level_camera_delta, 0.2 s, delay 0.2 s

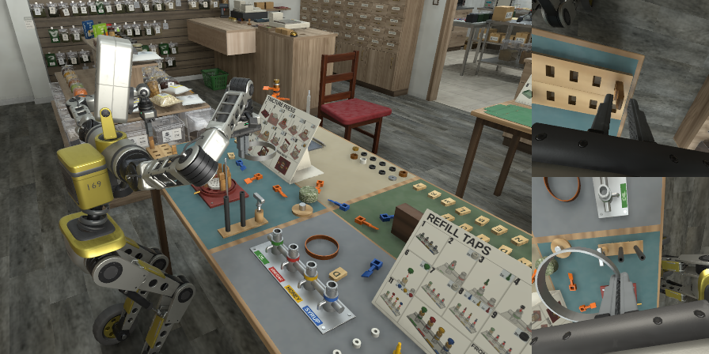R -72 519 1104, 0 100 0, -79 0 -62, 3. L -570 714 1755, 0 100 0, -51 0 86, 23. Base. Camera 817, 0 48 88, 100 0 0

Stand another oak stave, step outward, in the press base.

R500500500500500500498 L499515500501500500500
